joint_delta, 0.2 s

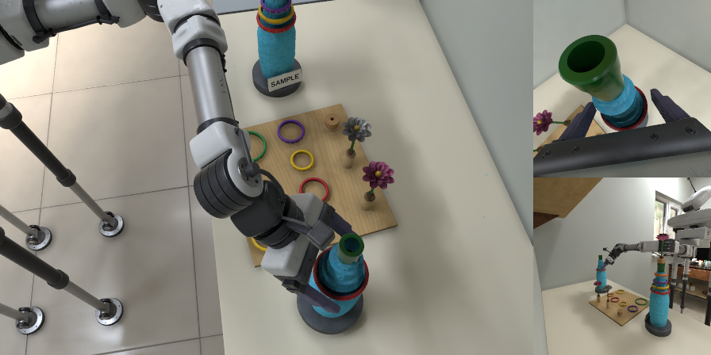R joints -9 98 92 95 123 64 -66, 796 -415 193, 61 -36 -71, -50 -87 0, 96. Torso joints 634. Camera 682 -585 817, 4 47 -88, 99 -14 -3

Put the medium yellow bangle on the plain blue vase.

R493502498516502505492500
